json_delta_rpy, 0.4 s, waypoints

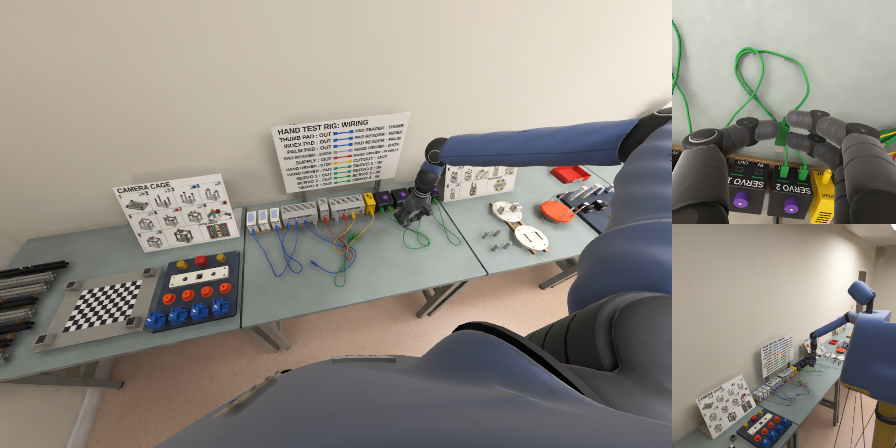R 672 -469 97, 1 0 -100, -13 99 0, 6, tips 0 -17 159, 15 11 160, -15 13 160. Base. Head -12 52. Camera 130 -25 886, 60 -12 -79, -21 -98 0

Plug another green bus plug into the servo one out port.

{"arm": {"position": {"x": 57.7, "y": -61.2, "z": -21.3}, "rotation": {"roll": -0.2, "pitch": -0.2, "yaw": 0.0}, "grip": 0.00, "thumb": {"thumb_x": 0.0, "thumb_y": 5.5, "thumb_z": -3.0}, "index": {"index_x": 0.0, "index_y": -4.8, "index_z": -2.9}, "middle": {"middle_x": 0.0, "middle_y": -5.8, "middle_z": -2.4}}, "base": {"forward": 0.1, "left": 0.0, "turn_left": 0.0}}
